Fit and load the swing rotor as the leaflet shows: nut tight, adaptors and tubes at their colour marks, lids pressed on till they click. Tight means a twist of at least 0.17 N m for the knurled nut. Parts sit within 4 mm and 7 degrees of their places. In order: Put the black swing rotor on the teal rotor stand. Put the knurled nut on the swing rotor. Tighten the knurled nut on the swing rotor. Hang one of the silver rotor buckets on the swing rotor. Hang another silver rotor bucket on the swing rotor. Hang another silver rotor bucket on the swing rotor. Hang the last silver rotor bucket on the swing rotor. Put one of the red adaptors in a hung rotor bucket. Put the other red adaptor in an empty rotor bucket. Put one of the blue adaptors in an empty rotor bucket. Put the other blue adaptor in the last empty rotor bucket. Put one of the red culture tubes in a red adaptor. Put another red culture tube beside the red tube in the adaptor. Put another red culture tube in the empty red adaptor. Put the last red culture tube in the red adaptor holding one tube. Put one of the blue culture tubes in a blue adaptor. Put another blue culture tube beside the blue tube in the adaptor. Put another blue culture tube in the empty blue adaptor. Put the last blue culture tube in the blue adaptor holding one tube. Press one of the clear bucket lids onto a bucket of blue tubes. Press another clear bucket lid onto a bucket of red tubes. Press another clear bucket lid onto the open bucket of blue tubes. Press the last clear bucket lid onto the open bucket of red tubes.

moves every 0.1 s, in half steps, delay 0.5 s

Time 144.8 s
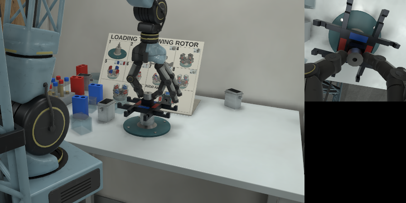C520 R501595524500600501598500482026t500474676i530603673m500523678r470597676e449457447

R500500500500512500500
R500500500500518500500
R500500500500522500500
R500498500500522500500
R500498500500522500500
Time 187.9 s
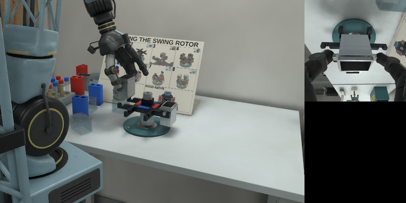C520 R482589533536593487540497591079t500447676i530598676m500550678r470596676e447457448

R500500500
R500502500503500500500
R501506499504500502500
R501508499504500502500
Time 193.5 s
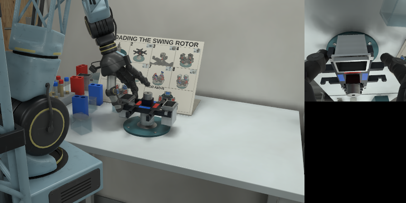C520 R482605533535593491540494592097t500439676i530621661m500560678r470625657e453460457

R500454497500500506500
R499442499500500506500
R490436507500494508500r500503497
R473438521502482511500
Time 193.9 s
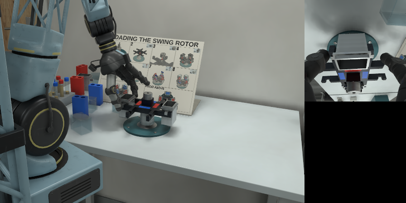C520 R482603533534594491540495592100t500438676i530624657m500561678r470623659e451459455

R459452532501474513500
R451470539499468511500
R447488543499466511500
R445496544502466511500
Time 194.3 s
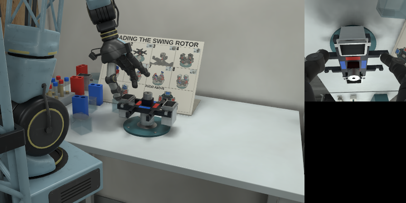C520 R481591533530595492538496592100t500437676i530625657m500560678r470623659e446456447

R444498545501466510500
R444498545499464511500
R444498545499464511500
R445498544499466511500
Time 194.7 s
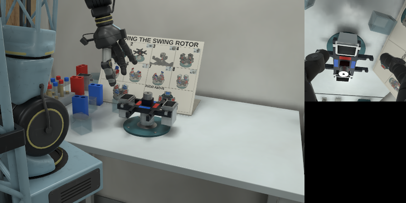C520 R471584541523597498516498599100t500437676i530625657m500560678r470622659e444456444

R443498541498466510500
R443498544497464511500
R444496542497464511500
R447496545495466510500
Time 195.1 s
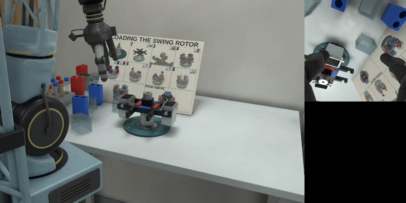C520 R458583551515599503490499599100t500437676i530625657m500560678r470622659e446457449

R447496545495466510500
R451500550495464510500e535522554
R456500550495464510500e538528560
R463504555494466508500e538534566
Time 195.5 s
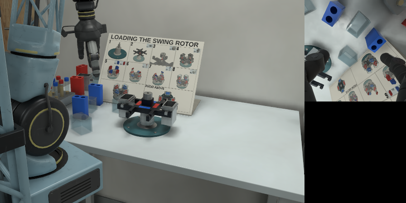C520 R446583560507600503464500593100t500437676i530625657m500560678r470622659e450459456

R467506559494466508500
R474508564492466510500
R482508567492466510500
R487508569491466508500
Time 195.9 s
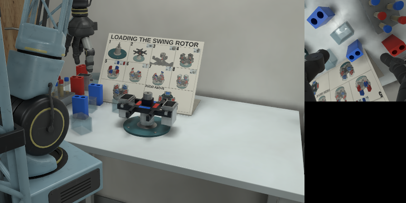C520 R435582571500600500440500580100t500437676i530625657m500560678r470622659e457464468

R485508570493466507500
R485510570491466505500
R485510567491466505500
R485510570490466504500
